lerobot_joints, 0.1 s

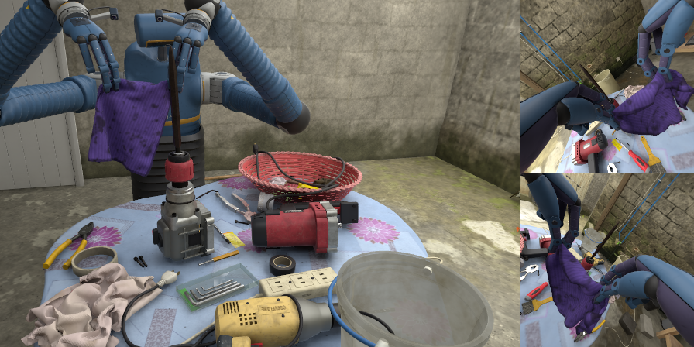R joints 109 37 -49 95 68 -85 38, 861 -155 1053, 15 22 -96, 94 26 21, 2, tips 14 34 144, 24 53 143, 5 49 142, -9 36 57. L joints 106 19 -45 93 51 -94 49, 860 -12 1053, 17 -24 -96, -96 17 -21, 0, tips 14 -34 144, 24 -46 143, 5 -46 142, -9 -36 57. Torso joints 101. Camera 1753 -85 1203, -88 28 -38, 28 96 4
{"right_j1.pos": 109.0, "right_j2.pos": 36.8, "right_j3.pos": -49.4, "right_j4.pos": 95.2, "right_j5.pos": 68.0, "right_j6.pos": -85.5, "right_j7.pos": 38.1, "right_grip.pos": 2, "right_thumb_x.pos": 14.4, "right_thumb_y.pos": 33.5, "right_thumb_z.pos": 143.8, "right_index_x.pos": 23.7, "right_index_y.pos": 52.6, "right_index_z.pos": 142.5, "right_middle_x.pos": 5.5, "right_middle_y.pos": 48.9, "right_middle_z.pos": 141.8, "right_ring_x.pos": -8.8, "right_ring_y.pos": 36.0, "right_ring_z.pos": 57.3, "left_j1.pos": 106.3, "left_j2.pos": 18.7, "left_j3.pos": -45.3, "left_j4.pos": 92.9, "left_j5.pos": 51.4, "left_j6.pos": -94.3, "left_j7.pos": 48.6, "left_grip.pos": 0, "left_thumb_x.pos": 14.5, "left_thumb_y.pos": -34.3, "left_thumb_z.pos": 143.6, "left_index_x.pos": 24.0, "left_index_y.pos": -46.4, "left_index_z.pos": 142.9, "left_middle_x.pos": 5.5, "left_middle_y.pos": -46.1, "left_middle_z.pos": 142.5, "left_ring_x.pos": -8.8, "left_ring_y.pos": -36.0, "left_ring_z.pos": 57.4, "t1.pos": 100.8}

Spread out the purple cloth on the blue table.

{"right_j1.pos": 109.1, "right_j2.pos": 36.8, "right_j3.pos": -49.4, "right_j4.pos": 95.2, "right_j5.pos": 68.0, "right_j6.pos": -85.5, "right_j7.pos": 38.2, "right_grip.pos": 0, "right_thumb_x.pos": 16.5, "right_thumb_y.pos": 55.2, "right_thumb_z.pos": 141.0, "right_index_x.pos": 22.0, "right_index_y.pos": 42.0, "right_index_z.pos": 137.5, "right_middle_x.pos": 5.6, "right_middle_y.pos": 40.2, "right_middle_z.pos": 137.6, "right_ring_x.pos": -8.8, "right_ring_y.pos": 36.1, "right_ring_z.pos": 57.2, "left_j1.pos": 106.3, "left_j2.pos": 18.6, "left_j3.pos": -45.3, "left_j4.pos": 92.9, "left_j5.pos": 51.4, "left_j6.pos": -94.3, "left_j7.pos": 48.6, "left_grip.pos": 0, "left_thumb_x.pos": 16.8, "left_thumb_y.pos": -56.9, "left_thumb_z.pos": 140.7, "left_index_x.pos": 20.8, "left_index_y.pos": -35.7, "left_index_z.pos": 137.8, "left_middle_x.pos": 5.2, "left_middle_y.pos": -35.5, "left_middle_z.pos": 136.7, "left_ring_x.pos": -8.8, "left_ring_y.pos": -36.1, "left_ring_z.pos": 57.3, "t1.pos": 100.8}
